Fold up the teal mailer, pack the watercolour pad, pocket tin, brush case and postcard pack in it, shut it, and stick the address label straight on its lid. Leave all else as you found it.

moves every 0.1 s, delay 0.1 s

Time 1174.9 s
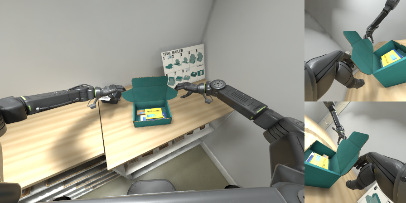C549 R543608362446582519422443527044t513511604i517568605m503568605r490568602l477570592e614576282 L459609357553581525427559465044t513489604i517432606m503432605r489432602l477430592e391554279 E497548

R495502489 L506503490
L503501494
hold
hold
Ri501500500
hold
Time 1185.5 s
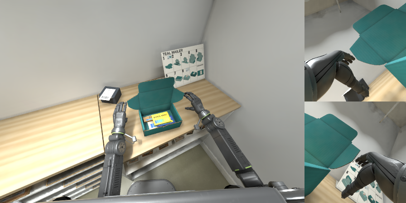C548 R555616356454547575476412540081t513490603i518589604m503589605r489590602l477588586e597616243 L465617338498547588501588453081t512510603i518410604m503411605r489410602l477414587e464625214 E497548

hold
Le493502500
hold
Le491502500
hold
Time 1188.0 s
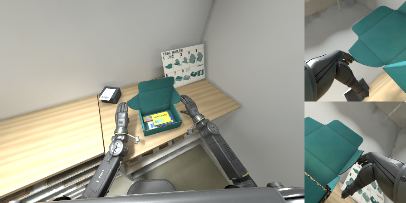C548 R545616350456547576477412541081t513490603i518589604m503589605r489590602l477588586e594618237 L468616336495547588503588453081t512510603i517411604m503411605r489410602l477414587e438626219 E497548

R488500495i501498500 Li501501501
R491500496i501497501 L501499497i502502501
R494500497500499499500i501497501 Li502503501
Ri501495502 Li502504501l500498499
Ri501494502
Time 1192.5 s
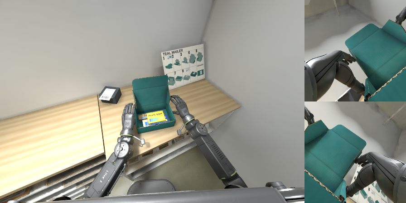C548 R533617351458547578478412541081t513488603i517582606m503589605r489590602l477588586e587621241 L477616336503547588499588453081t512511603i518416605m503411605r489410602l476412586e435626224 E497548

R492500510500504500500 L491500518500504500500i501501500
R492500510500504500500t501502500i501498500 L492500518500504500500
R493499509500504500500i501499500 L492500517500504500500i501499499
R494499507t501502500i501499501 L494500514
R495499505500502499500 L495500511500503500500t501500500
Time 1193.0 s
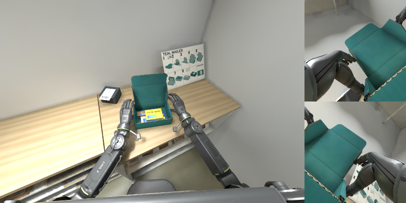C548 R530617355463547580481412543081t513490603i517579606m503589605r489590602l477588586e583623244 L473617344508547588496588453081t512511603i517417605m503411605r489410602l476412586e431625230 E497548

R497499503t502502501i502500500 Li501500500
Ri502503499 Li501501501
R499500500t502502500i502505498
Rt501503500i502509497 L500500500i501502501
Ri502511497 Lt502500500
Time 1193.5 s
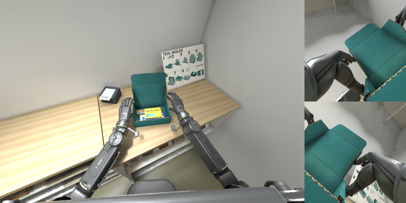C548 R530617356464547580481412543080t513491603i518578607m503589605r489590602l477588586e583623245 L472617346510547588495588453081t512511603i517417606m503411605r489410602l476412586e430625231 E497548

Rt503502500i502512496
Rt502501500i502512496 Li502501500
Ri502511496 Li502500500
Ri502510496
Ri501509496
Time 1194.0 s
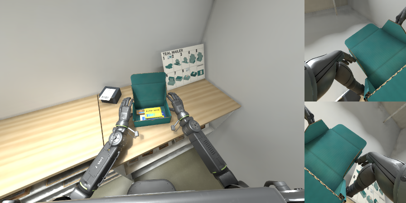C548 R530617356464547580481412543081t513493603i518588605m503589605r489590602l477588586e583623245 L472617346510547588495588453081t513511603i518418606m503411605r489410602l476412586e430625231 E497548

Li501500500
hold
Li501499500
Lt501499500
hold
Ri502504498 Lt501499499
Lt501499500i501499499
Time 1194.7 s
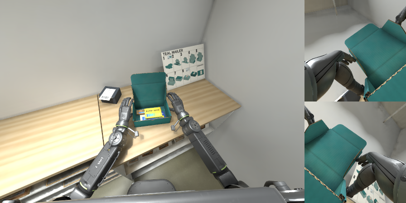C548 R530617356464547580481412543081t513493603i518591604m503589605r489590602l477588586e583623245 L472617346510547588495588453081t513510602i518417606m503411605r489410602l476412586e430625231 E497548

Lt502497500i501498499
Ri502503499 Lt499496501
Rt501501500 Lt500496501
hold
Lt503499500i501499500
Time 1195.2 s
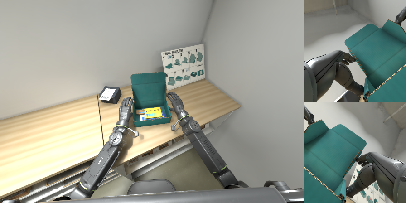C548 R530617356464547580481412543081t513493603i518591603m503589605r489590602l477588586e583623245 L472617346510547588495588453081t512507603i518417605m503411605r489410602l476412586e430625231 E497548

Rt501500500i502501499 Lt504500500i501500500
Ri502501500 Lt504500500
Lt504500500i501501500
Ri501500500
Ri501499500 Li500501501
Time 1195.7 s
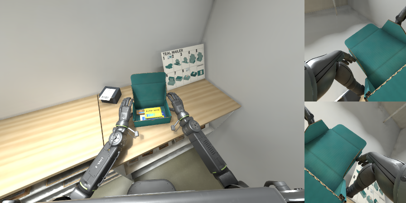C548 R530617356464547580481412543081t513493603i518591603m503589605r489590602l477588586e583623245 L472617346510547588495588453081t514507603i518417605m503411605r489410602l476412586e430625231 E497548

Li500502501
Ri502498501
Li501502500
Ri502498501 Li501501500
R499499499i501497501
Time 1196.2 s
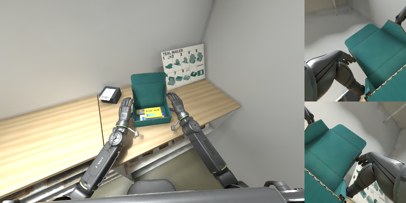C548 R530617356464547581481412543081t513493603i518590604m503589605r489590602l477588586e583623245 L472617346510547588495588454080t514507603i517418606m503411605r489410602l476412586e430625231 E497548

Rt502500500i501496501
Ri501495501
R499499499500500500500i501495501 Li502500500
Ri501494502
R500500498i501494502 L500500498
R500501496i501493502 L500501496499500500500
R501502493499500500500i501495501 L500502494498500500500
R501503491498500499500 L501503491497500500500
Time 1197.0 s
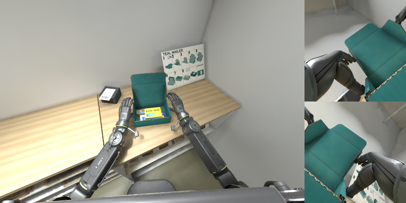C548 R530617355464547581481412543079t513493603i517581606m503589605r489590602l477588586e583623244 L472617345510547587495588453080t514507603i518418606m503411605r489410602l476412586e430625231 E497548

R501505489497500498500i501498501 L502504490496500501500t502500500
R502505489496500498500i501498501 L503506489496500501500i501501500
R501506489496500498500e514495496 L503507489496500501500
R502507489496500498500i501501499 L502508489495500501500
R501508490496500498500i501503499 L501509489495500500500i500501501
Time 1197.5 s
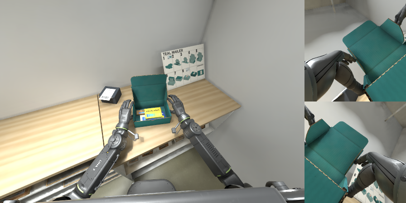C548 R530619352466552578479414547078t514493603i518579607m503589605r489590602l477588586e588621242 L473619342509552585494586449080t514507603i518419606m503411605r489410602l476412586e428624229 E497548

R501508490496500498500i501504499 L501509489495500500500
R501508491495500498500 L501510490495500500500i500502501
R501508492495500498500t501500500 L501510491495500501500
R501508493496500498500t500499501 L501510492496500501500i501501500
R501509493496500498500t499498500 L501510492496500501500t501500500i500493498
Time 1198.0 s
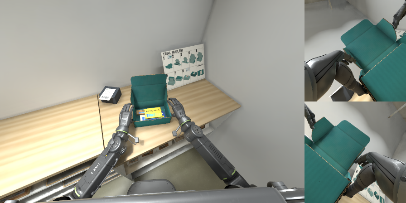C548 R531623348467557575477418553081t514493603i518583606m503589605r489590602l477588586e593618242 L473623338509557581494582443079t515507603i518420607m503410605r489410602l476412586e426623227 E497548

R500509494496500498500t499497501i501500500 L501510492496500501500i500491498
R500509494496500498500i500505499 L501510493496500500500
R501508495496500499500t499498500i499506499 L500509494496500500500i500496499
R501507496497500499500 L500509496496500500500e494498502
R501506497497499499500 L500507497t500501500
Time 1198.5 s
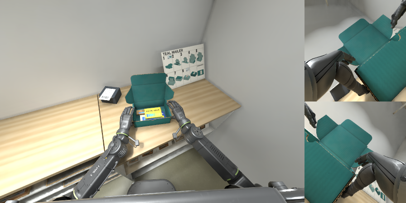C548 R531627346469562572475422557081t513490603i518588605m503590605r489590602l477588586e596617242 L474627336509562578493579438081t515507603i518412605m503410605r489410602l476412586e425623226 E497548

R501505497 L500506497497500500500t498503501
R500503498498500499500 Lt498504500
Lt498503500
R500500499
hold
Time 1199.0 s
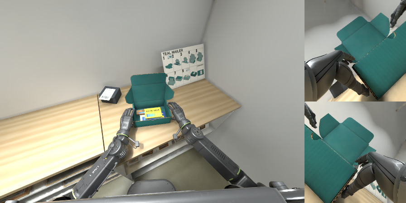C548 R531628346469564570474424559081t513489603i518587605m503590605r489590602l477588586e597616243 L474630335509564576493577436081t513511603i518411604m503410605r489410602l476412586e424622226 E497548

hold
R507497499498499502500 L493497498499501498500
R514493500496498504500 L486493496497501495500
R523488501492497507500 L476488494494502491500
R527485503490497509500e541463517 L472485493492503489500
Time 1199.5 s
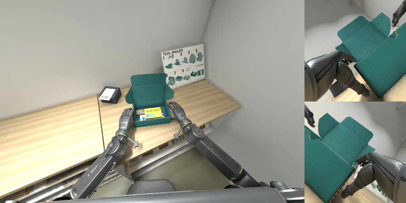C548 R534627346467566568475425561081t513489603i518587605m503590605r489590602l477588586e603612244 L471628334511566575495575435081t513511603i518411604m503410605r489410602l476412586e419620226 E497548

R521488502491498507500 L477487494494503491500
R513492501
hold
hold
R500499499
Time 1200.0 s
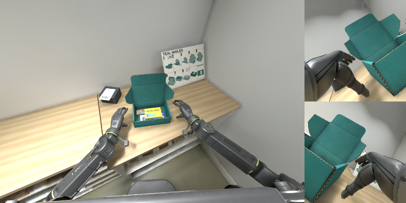C548 R540624346460569561479429567081t513489603i518587605m503590605r489590602l477588586e611604248 L465625333519569570500571430081t513511603i518411604m503410605r489410602l476412586e411616226 E497548

hold
hold
hold
R499500500
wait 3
R504495503495498504500t500503501i500498500m500497500r500498500l500498501 L495495502496501494500t500498501i500503501m500503500r500503500l500502501
R508491506490497508500t500508501i500492500m500492500r500492500l500494503e519474518 L490491506492503489500t500492501i500508501m500508500r500508500l500506503
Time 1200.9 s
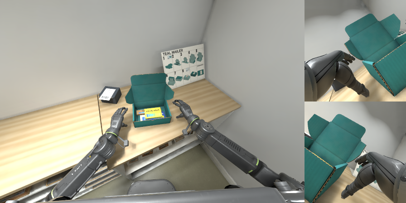C548 R540624347459569560480429568081t513490603i517586605m503589605r489589602l477587586e612603249 L465625333521569569501571429081t513511603i518411604m503411605r489411602l477412586e410616226 E497548

R511488509486496512500t500511501i500489500m500488500r500489500l500492504e525463525 L486488509490504485500t500489501i500511501m500512500r500511500l500508504
R512488510484495513500t500511500i500492499m500488500r500489500 L484487510489505483500t500488501i500512500m500512500r500511500l500505503
R513487510484495513500t500512500i500492499m500488500r500489500l500494503 L484486509488504482500i500511500m500512500r500511500
R513486510484495513500t500512500i500490500m500488500r500489500l500491502 L484485508488505482500i500512500m500512500r500511500l500504502
R514486510484496513500t500506500i500494500m500495500r500490500l500491502 L484484508488505483500t500496498i500505500m500505500r500510500l500509502
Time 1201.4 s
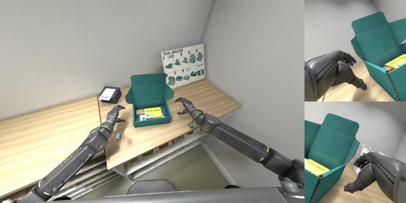C548 R544620350446571544485440579056t513505604i517573605m503573605r490575602l476578590e621588258 L460621336539572558510559420058t513497606i518427605m503426605r489426602l476419589e398606233 E497548

R514486510484496513500t500505500i500495500m500495500r500495500 L483485509489505483500t500492499i500505500m500505500r500505500l500511502
R515486511483496513500t500501500i500499500m500499500r500497500l500495500 L484485509489504483500t499500500i500501500m500501500r500503500l500509501
R514486511483496513500t500509500i500495500m500497500 L484485510488504483500t500493500i500507499m500505499
R512486512483496513500t500501500i500499500l500499500 L487485512488504482500t500498500i500502500m500502500
R508486514484496513500t500505500i500497500m500498500l501500500 L490486515488505482500t500496500
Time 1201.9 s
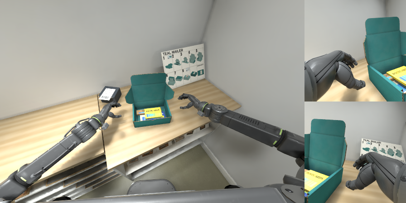C548 R548615354430568524490458590040t513513605i517565605m503567605r490567602l477568592e624573267 L455615339559568543517542411044t513491605i518435605m503434605r489433602l476432592e387593240 E497548

R503486517484495513500t500499500i500501500l501500500 L494485518489505482500t500496499i500501500m500501500
R498486520484495513500t500499500l500499500 L497485520489505483500t501486498i500507499m500504499
R495486522484495513500e488494525 L498486522489504483500t500498500i500501500m500501500
R494486521484496512500 L499486522489504483500i500497500m500499500
R494488518487497510500 L499488518490503486500
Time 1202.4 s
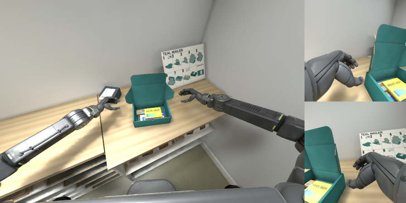C548 R548609362417555502489479597040t513513605i517566605m503566605r490567602l477567592e621568276 L454609348579555527518521404035t513484604i518437605m503436605r489434602l476432592e383581251 E497548

R495490514489497508500e489503516 L499489514492502489500
R496492510492498507500 L504491510494503490500e498460529
R497493509492498507500 L504492509494503491500
R496492511492498507500e489506513 L499491512494502491500
R495490515489497509500 L494490516492501489500
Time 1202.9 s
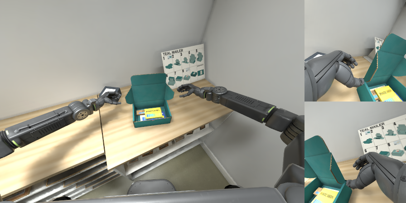C548 R546606366412547493487490599040t513513605i517566605m503566605r490567602l477567592e617569281 L456606352587545519516509402040t513487605i518434605m503434605r489434602l476432592e382565263 E497548

R489492513490497509500e485510516 L497491516492502490500e513451535
R482495506493498506500 L509496512
R478499500e490512507 L517500506
R479501496 L520502502
R484501496 L516502500
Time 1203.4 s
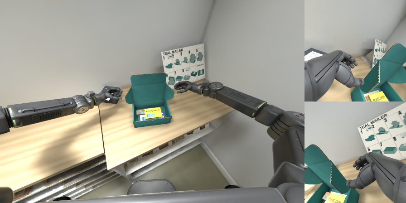C549 R540603369408538486485500599040t513513605i517566605m503566605r490567602l477567592e612572285 L458603357592537514515500401040t513487605i518434605m503434605r489434602l476432592e386555272 E497548

hold
hold
R499500499
hold
hold
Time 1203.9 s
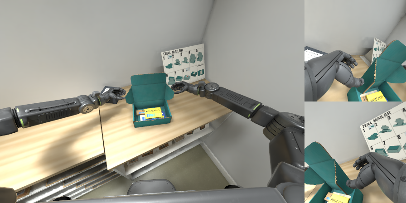C549 R537604369408538486485500599040t513513605i517566605m503566605r490567602l477567592e612573286 L461604358592538514515500401040t513487605i518434605m503434605r489434602l476432592e387557273 E497548

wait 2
R497499498 L503499499
R494499498e497505501 L506499499
R490499497 L510500499
R488499497 L515500499
R486499497 L520499499e504533498
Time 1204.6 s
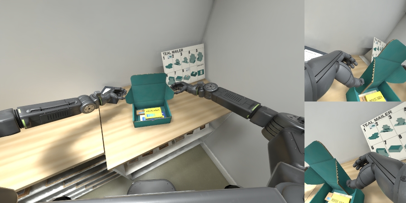C549 R534604368408538486485500599040t513513605i517566605m503566605r490567602l477567592e611574286 L465604358592538514515500401040t513487605i518434605m503434605r489434602l476432592e387560273 E497548

R485499496e494506503 L518499499e506545492
R484500495 L515499500
R485500495 L513500500t500501500
R485500496 L514499501
R485499496 L515500501
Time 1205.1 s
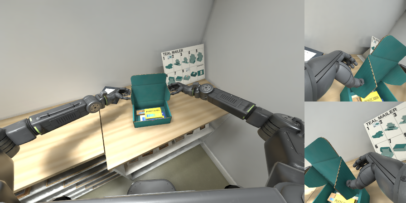C549 R528604367408538486485499599041t512512605i517566605m503566605r490567602l477567592e610576287 L471604359592538513514500401041t512487604i518434605m503434605r489434602l476432592e389575271 E497548

R485500496 L516499500t501500500
R486500496t500501500 L515499500
R488500496 L514499500
R490499496 L511499500
Lt502500500
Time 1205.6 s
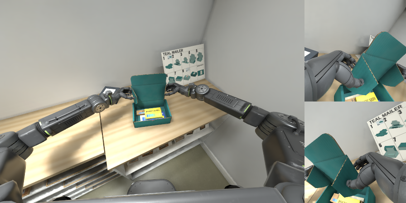C549 R523604366408538486485500599040t512513604i517566605m503566605r490567602l477567592e609576288 L476604359592538513514500401040t512487604i518434605m503434605r489434602l476432592e393581271 E497548

hold
Rt501500500
Rt502500500 L501499499
hold
hold
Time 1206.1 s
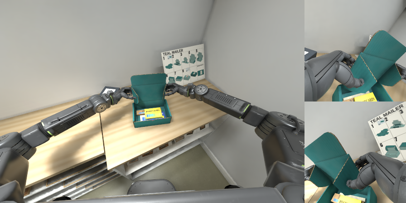C549 R523604366408538486485500599040t512513604i517566605m503566605r490567602l477567592e608576288 L477604359592538513515500401040t512487604i518434605m503434605r489434602l476432592e393582271 E497548

R495500500t501505500i500495500m500495500r500495500l500495500 L503499502t501495500i500505500m500505500r500505500l500505500
R490500501l500491500 L506498504m500509500l500510500
R487500502i500495500m500495500r500495500l500496500 L509498506t501500500m500504500r500505500l500506500
R486500503t500499500i500495500m500495500r500494500l500496500 L511499506t500502500i500504500m500504500r500506500l501504500
R487500502i500495500m500495500r500495500l500498500 L511499504i500504500m500503500l501502500
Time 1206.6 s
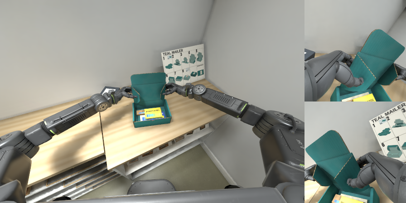C549 R520604367408538486485500599030t512517604i517560605m503560605r490561602l477561592e606576290 L479604361592538513514500401033t512486604i518439605m503440605r489439602l477439592e395583274 E497548

R489500500t501506499i500497499m500499499r500495500l500496500 L510499502i500504500
R492499499t501509499 L507499501t501494500i500501500m501500500r500504500l500503500
Rt501510499i500498499m500500499r500497500l500497500 Lt502491500i500501500m500499500
Rt501505500i500497500m500499500 Lt502490499i500502499m500501499r500503500l500504500
Rt501505499i500495499m500498500r500497500l500498500 Lt501492499i500505499m500502500r500503499
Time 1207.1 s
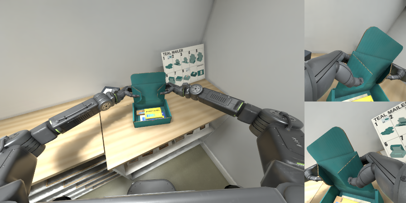C549 R517604367408538486485500599023t512521604i517557605m503558604r489555603l476556592e605576292 L481604362592538514515500401027t512482604i518443605m503443605r489445603l477444592e397584275 E497548

Rt501506499i500494499m500498500r500497499l500498500 Lt500493499i500506499m500503500l500503500
Rt501508498i500493499m500497500r500497499l500498500 Lt500493499i499506499m500503500r500503499l500502500
Rt501509498i500494499m500497500r500497499 Lt500491498i499506499m500503499l500502500
Rt501510498i500494499m500497500l500498500 Lt501490498i500506499m500503499l500502500
Rt501510498i500493499m500497500l500498500 Lt501490498i500506499m500504500r500502499l500502500
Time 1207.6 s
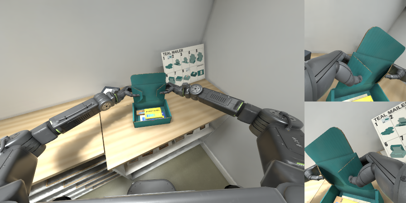C549 R517604367408538486485500599014t513527603i517553604m504554604r489553602l476554592e605575292 L482604362592538514515500401016t512476603i518448604m504447604r489448602l477447592e397585275 E497548

Rt501505499i500497500r500498499l500497500 Lt501490498i500507498m500504500r500501500l500502500
Rt500502500r500499500 Li500505499l500503500
Rt500498501i501500500r500501500l501497500 Lt500497500i500502500r500499501l500503500
Ri500499500 Lt499501500m500501500l500503500
R500499498t500501500m500499500 Lt499503501i500500501
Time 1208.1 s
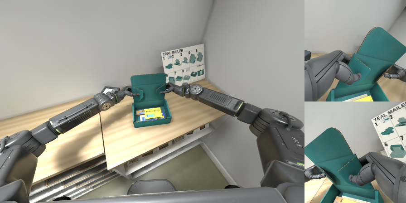C549 R517604367408538486485500599013t513526604i518552605m504552605r489552602l477551592e605575292 L481604362592538514515500401011t512473603i518450605m504449604r489448602l477450592e397585275 E497548

Rt500501500 Lt499501500i500501500m500502500r500501500l500501500
Rt500501500 Lt499500500
Ri500501500r500501500 Lm500501500
Rt500501500i500501500l500499500
R500499498t500501500i500499500r500500501l500499500 L499499497t500499500i500500501
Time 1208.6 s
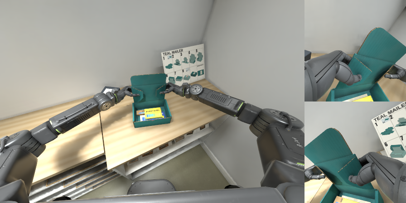C549 R517604367408538486485499599014t512526604i518552605m504552605r489554602l477551592e605575291 L481604362592538514515500401013t511475604i518450605m504450605r489449602l477451592e397584275 E497548

R502499498t500499500i500501500m500501500r500501500l500501500 L498499496t500501500i500499500m500499500r500499500l500499500
R505499497m500502500l500502500 L495499494i500498500m500498500r500498500l500498500
R509499496t500498500i500503500m500503500r500502499 L492500493t500502500i500498500m500498500r500496500l500498500
R514499496t500498500i500503500m500503500r500503500l500502500 L486499492t500502500i500497500m500498500r500496500l500498500
R518499497t500495500i500507500m500507500r500506500l500506499 L482499492t500506500i500492500m500492500r500492500l499493500
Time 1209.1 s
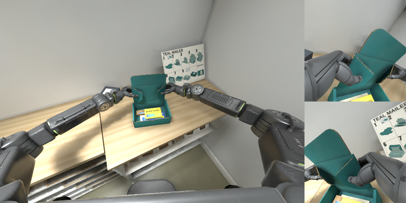C549 R519604366408538486485499599021t512522605i518555605m503555605r489555602l477554593e607576290 L479604360592538514515500401021t511479604i518446606m503446606r489445602l476447593e395584273 E497548

R521500499t501489499i500511500m500511500r500510501l501515499 L478499493t501512500i500485499m500490499r500488500l500483499
R523500501t501488499i500511500m500510500r500510500l500513500 L477499494t502513500i500488500m500486499r500490500l501483499
R523500503t501489499i500507500l500510500 L477500495t502511500i500493500m500492500l501490499
R523500503t500496500i500502500r500503500 L479500496t501503500i500499500
R519499502t500502501 L482500496t500497500r500499500
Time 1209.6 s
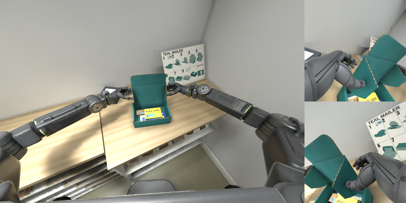C549 R528604367408538486485499599046t513508604i518567605m503567605r489567602l477568592e609577287 L470604358592537514515500401048t513493604i518433605m503433605r489434602l477431592e389576270 E497548

R515499501 L485499497t499495500m500501500
Le496489500
R504499499
Lt500499500
hold
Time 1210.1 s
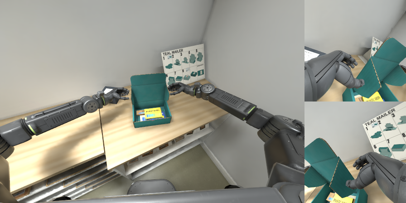C549 R532604368408538486485500599042t513512605i518566605m503567605r489567602l477569592e610577285 L466604358592538514515500401042t512488604i518434605m503434605r489433602l477431592e387571269 E497548

hold
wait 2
Re498505500
Rt500502500i500498500m500499500r500498500 Lt500498500i500501500m500502500r500502500l500502500
R501496498502501499500t500504499l500498500e499506498 L500500500501501502500t500495500i500505500m500505500r500505500l500505500e502506500
R502492496504501497500t500501500i500499500r500499500l500501500 L499500502502503504500l500505500
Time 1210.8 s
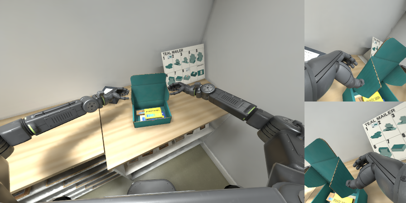C549 R532604368408538486485499599041t513513605i518566605m503566605r489566602l477569592e610578285 L466604358592538514515500401041t512488604i518434605m503434605r489434602l477432592e387571269 E497548

R504485495509502493500t500504499i500498500m500499500r500499500l500498500 L498500504504507507500t500495500i500505500m500505500r500505500l500505500
R505480493512502490500t499500500i500499500m500498500 L498500505506510509500t500496500i500504500m500505500r500505500l500505500
R506476492515502488500 L497500506508512510500t500496500i500504500m500505500r500505500l500505500
R507474491516502487500 L496500506509513511500t500496500i500504500m500505500r500505500l500505500
R507474491516503487500t500499500 L496500507509513511500t500496500i500504500m500505500r500505500l500505500
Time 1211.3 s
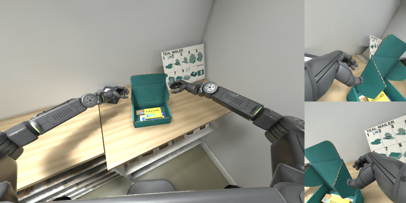C549 R534598366413549495487487598036t512515604i518564605m503564605r489565602l477567592e615571282 L465604360588547506503508400027t513481604i518441605m504442605r489442602l477440592e390579270 E497548

R507473490516503486500 L496500507509513511500t500496500i500504500m500505500r500505500l500505500
R507473490516503487500 L497500507509513512500t500496500i500504500m500505500r500505500l500505500
R506473490516502487500 L497500507509513512500t500496500i500504500m500505500r500505500l500505500
R501476492514503487500e506470497 L497500506508512511500t500496500i500505500m500505500r500505500l500505500
R494479494512503489500e502480500 L497501505507510510500t500496500i500505500m500505500r500505500l500505500
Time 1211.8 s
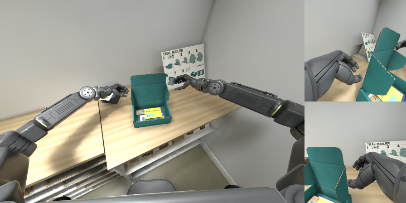C549 R537588363425565513486467593037t512515604i518564605m503564605r489565602l477567592e621558279 L463605363579561497481519404013t513475604i518448605m504450605r489450602l477448592e395581274 E497548

R489481496511505490500 L497501505507509509500t500495500i500505500m500505500r500505500l500505500
R485481497511506490500e496507505 L497501505507510509500t500495500i500505500m500505500r500506500l500505500
R483479498512508488500 L497501505508511510500t500495500i500505500m500505500l500505500
R482476499514510487500 L499501505509511510500t500495500i500505500
R481474498514510487500 L501502504511511508500t500495500i500505500
